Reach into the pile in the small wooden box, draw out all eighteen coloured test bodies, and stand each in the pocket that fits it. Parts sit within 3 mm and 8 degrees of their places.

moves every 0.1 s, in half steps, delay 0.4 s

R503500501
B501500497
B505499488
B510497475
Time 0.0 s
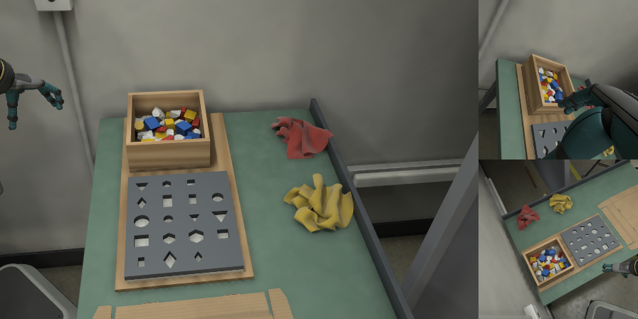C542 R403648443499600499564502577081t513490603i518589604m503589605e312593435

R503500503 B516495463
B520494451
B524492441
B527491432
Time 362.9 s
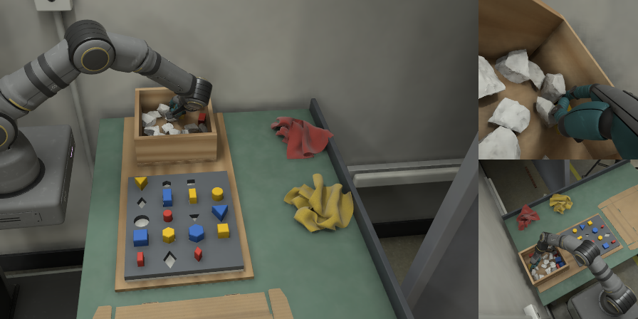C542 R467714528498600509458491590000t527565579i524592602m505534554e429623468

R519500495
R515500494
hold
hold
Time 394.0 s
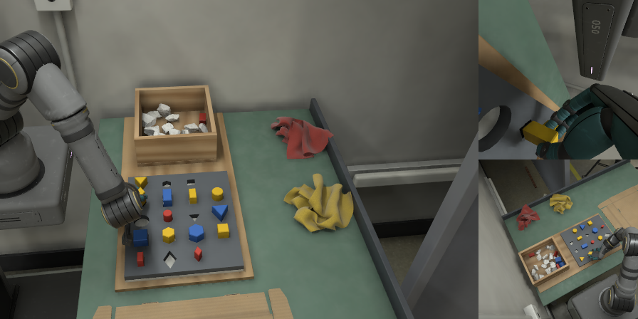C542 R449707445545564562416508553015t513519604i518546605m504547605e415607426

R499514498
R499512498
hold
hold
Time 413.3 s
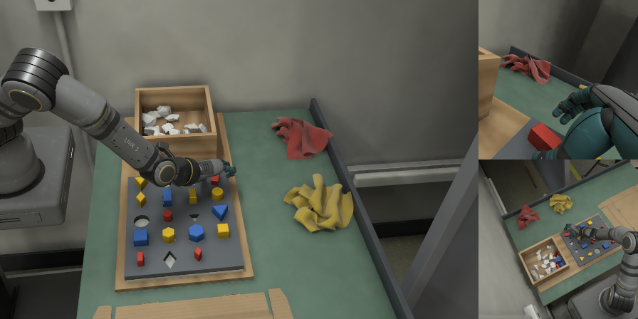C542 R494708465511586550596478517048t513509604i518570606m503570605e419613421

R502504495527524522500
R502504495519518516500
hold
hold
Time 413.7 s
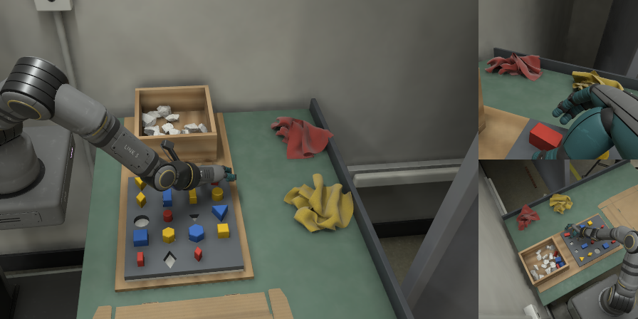C542 R495709465508579561599488502048t513509604i518570606m503570605e419615418

hold
R500500500
hold
Rt500503500i500498499m500498500
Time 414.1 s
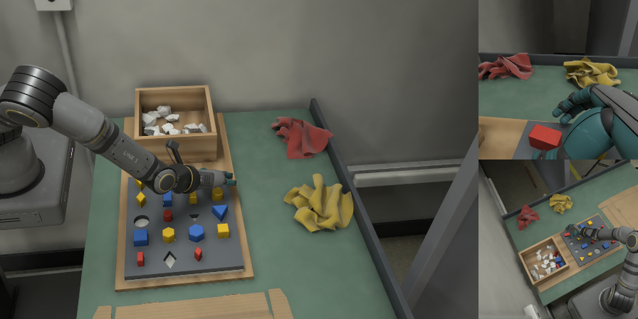C542 R495709464507570571599501489048t513509604i518570606m503570605e419617415

R500502500t500505500i500493499m500492500
R498504501500498500500t500505500i500490500m500490501
R497506499t500504500i500495500m500495500
R497506499t500504500i500495500m500496500
Rt500504500
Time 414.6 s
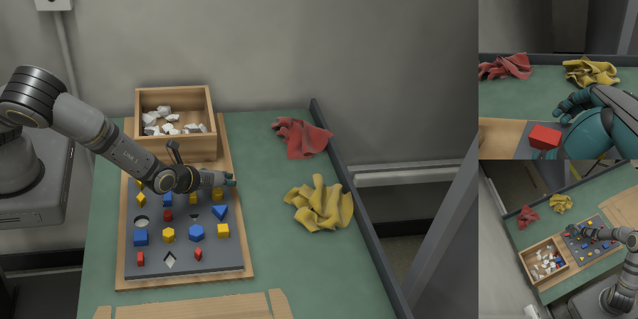C542 R495709464508570571599501488046t513510605i518569605m503569605e419617415

Rt500504500
Rt500502500
Rt500506499i500496500m500497500
Rt501510498i500493499m500495499
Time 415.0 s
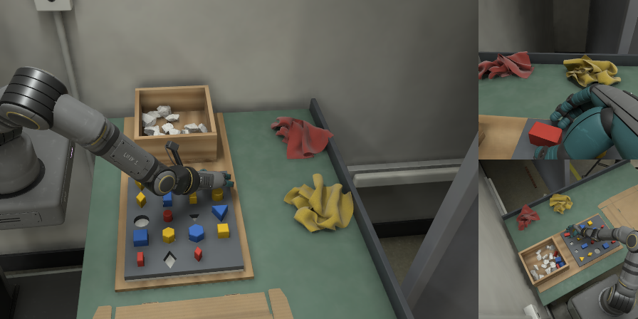C542 R495710464507570571599501489033t513515605i518561605m503561605e419618415

Rt501510498i500493499
Rt500500501i500499500m500501500
Rt499496501m500501501
Rt500501500i500498500m500500501
Rt500508498i500495499m500497500
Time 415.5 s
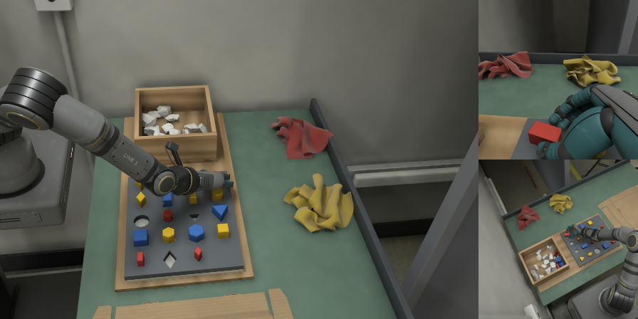C542 R495710464507570571599501489026t513520604i518558605m503560605e419618415

Rt501510497i500493498m500496499
Rt500507498i499495498m500497499
Ri499494499
hold
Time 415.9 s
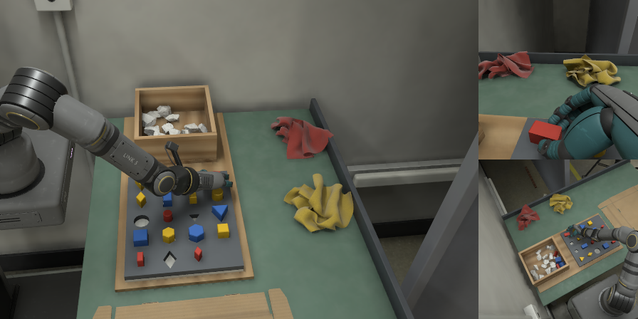C542 R494710464507570571599501489019t513524604i518554605m503557605e419618415

hold
R500494500t501506499i500494498m500498500
R499484503
R497474503495498498500
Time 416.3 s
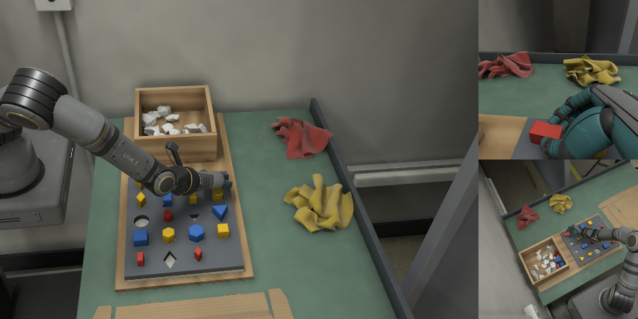C542 R494710464507570571599501489015t513526603i517553605m503555604e419618415

R494468502489498493500
R490472502480498486500t501508498
R487480500471496479500
R484488497465494475500
R484490497462492472500
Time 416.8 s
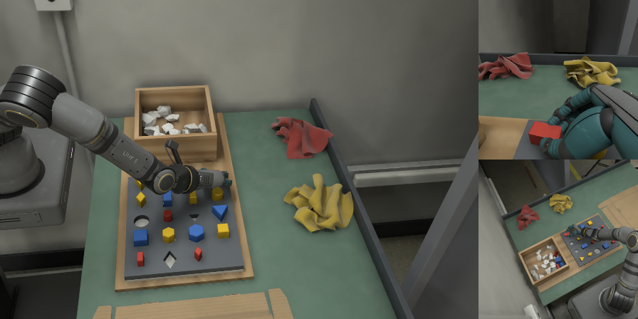C542 R494709464507570571599501489015t513525604i518552605m503554605e418617415

R485490495461490470500
R485490495463488469500
R483492494465484468500
R481492494465482468500
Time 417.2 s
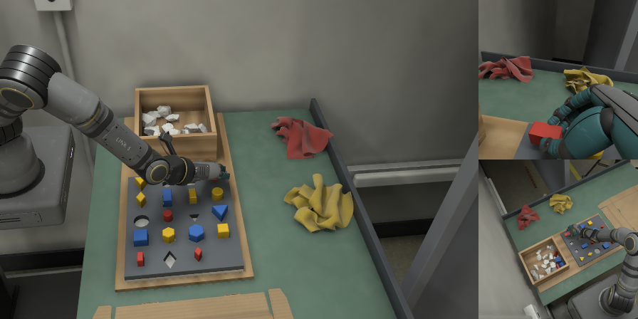C542 R493705464512578561599491492015t513526604i518552605m503554605e416610422

R481494494467480470500
R481492496469478469500
R482494498472476470500
R483496500473474469500
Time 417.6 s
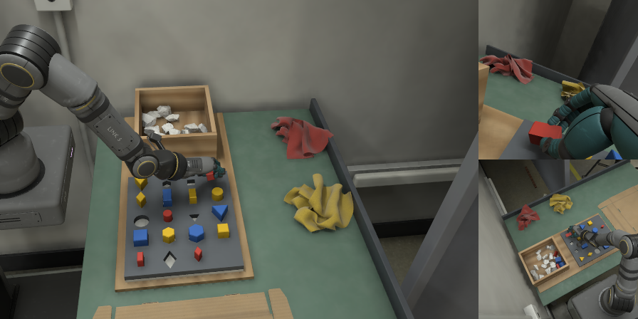C542 R491704463523586546597474501015t513526604i518552605m503554605e415606429

R485496499474472471500
R487496499474470471500
R487494499474468471500
R486494497475466473500
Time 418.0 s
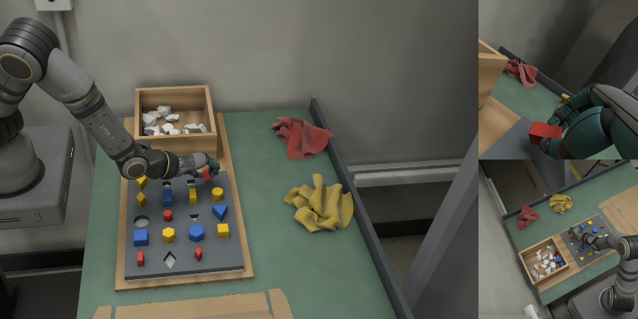C542 R488703462533588534590460518015t513526604i518552605m503554605e414604431

R484494497476464475500
R485494499476464475500
R485494499474464478500
R485494501474464478500
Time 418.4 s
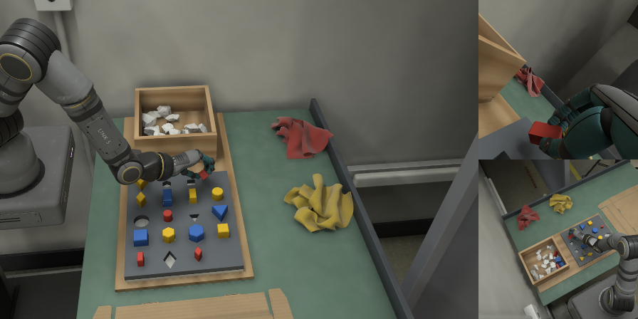C542 R486703462541587528580451535015t513526604i518552605m503554605e414605431

R487494500475462479500
R487492500475462479500
R488492502473462480500
R488494502471464481500
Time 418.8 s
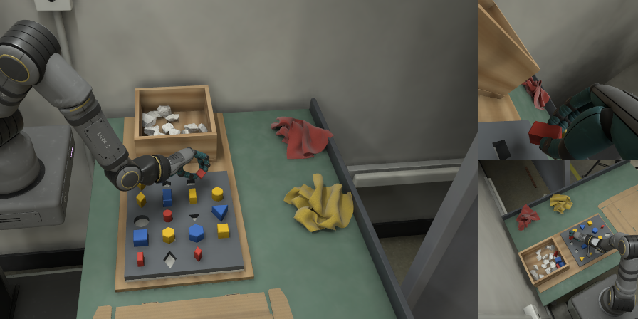C542 R484702461549584525562447558015t513526604i518552605m503554605e414605430

R488494502470464482500
R490496502470464482500
R489498504470466482500
R489500504470466482500
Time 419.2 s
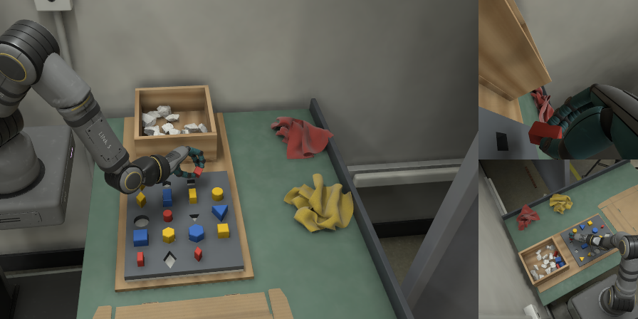C542 R482701461553581523543450575015t513526604i518552605m503554605e414605430

R489498506467468480500
R490498508467468480500
R490500508468470478500
R488504509470472477500
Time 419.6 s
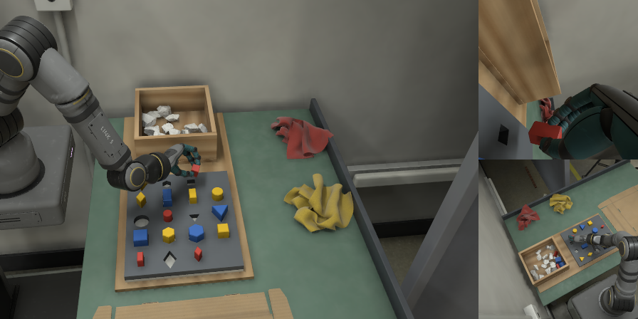C542 R480700461557579521523460589015t513526604i518552605m503554605e413604431

R489512506473476478500
R491518504478480481500t502508498
R494524500484488487500
R496526500
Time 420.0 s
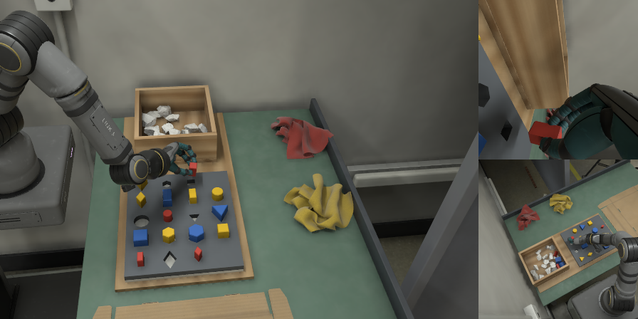C542 R478700462562576518503475597015t513526604i518552605m503554605e411602433

R498520501
R498512501
hold
R500502500
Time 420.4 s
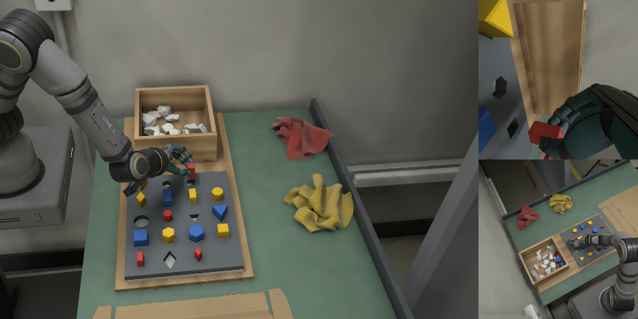C542 R477702463569571516490488599015t513526604i518552605m503554605e411602434

hold
hold
R500502500
R501506502497500499500
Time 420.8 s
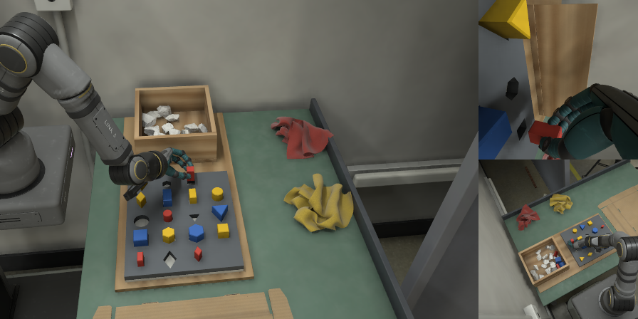C542 R477704463570570515489490599015t514526604i518553605m503554605e413603433

R503512503496502500500
R503514503495502498500
R503514503496504500500
R501512502496502500500
R501508502
hold
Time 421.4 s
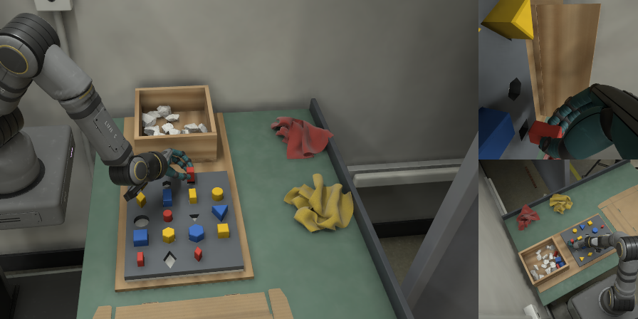C542 R477705463570570514489491599015t514526604i518553605m503554605e413604433

hold
hold
R499500498499502498500
R499502498
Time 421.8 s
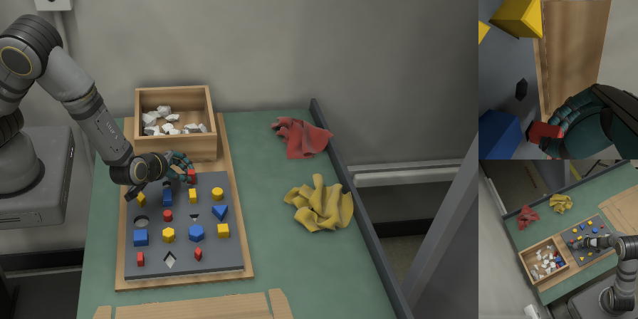C542 R477707464570570512490493599015t514526604i518553605m503554605e414604434

R499506498
R501510497
R502512499
R504512499
R502512499
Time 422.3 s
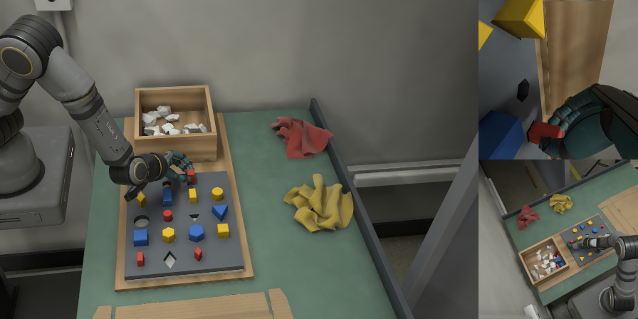C542 R477708464571570511491494599015t514526604i518553605m503554605e414604434

R502512499
hold
hold
R502502499
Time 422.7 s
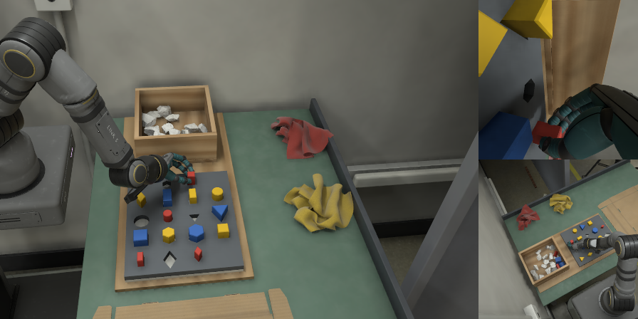C542 R477709463571570511491494599015t514526604i518553605m503554605e416605433

hold
hold
hold
Rt500504499i500497499m500499500
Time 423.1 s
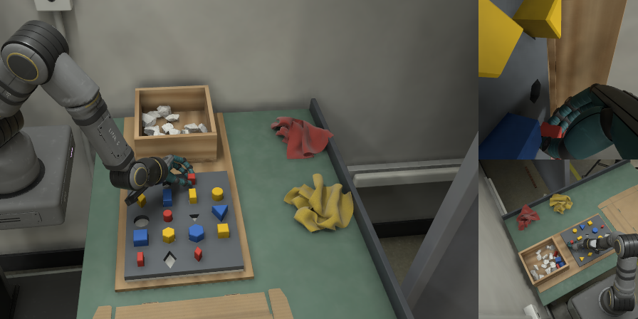C542 R477711463571570511491494599015t514526604i518552605m503554605e417606433

Rt499500500i500499500m500499500
Rt500499500i500501500m500501500
Rt500498500i500502500m500502500
Rt500498500i500503500m500503500
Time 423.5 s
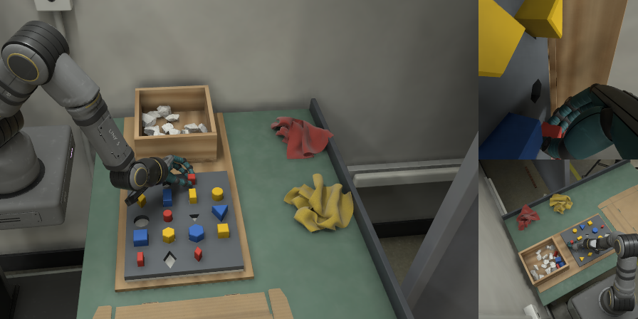C542 R477711463571570511491494599015t514526604i518552605m503554605e417606433

Rt500497500i500503500m500504500
Rt500496500i500505500m500504500
Rt500496500
Rt500497500i500503500
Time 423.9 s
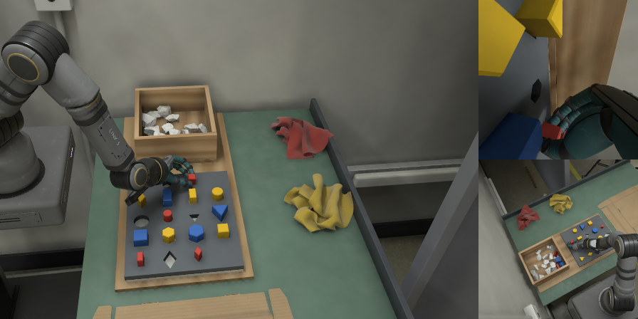C542 R478711463571570511491494599018t513524604i518554605m503555605e417606433

Rt500498500i500502500m500501500
hold
hold
hold
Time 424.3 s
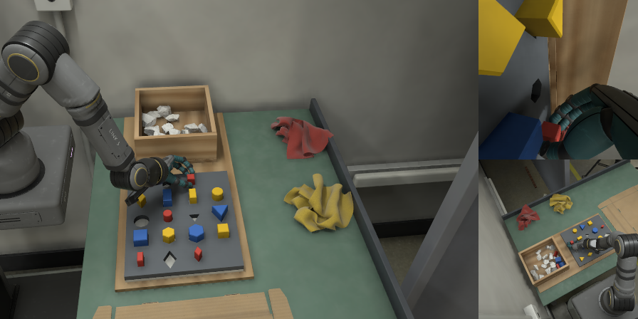C542 R478711463571570511491494599026t513520604i518559605m503560605e417607433

R499490498
R499478498
R496462501500498500500
R493446509500496500500
R487428528499488498500
R484414549501478497500
R479414570500470496500
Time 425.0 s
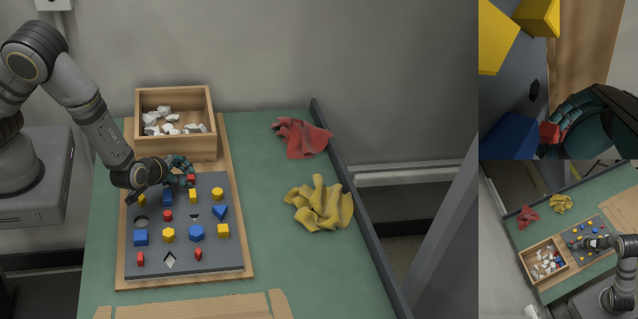C542 R477710463571570511491494599029t513519604i518560605m503561605e416606433

R477422581500462496500
R476438588500458496500
R474452589500454496500
R473466587501452497500
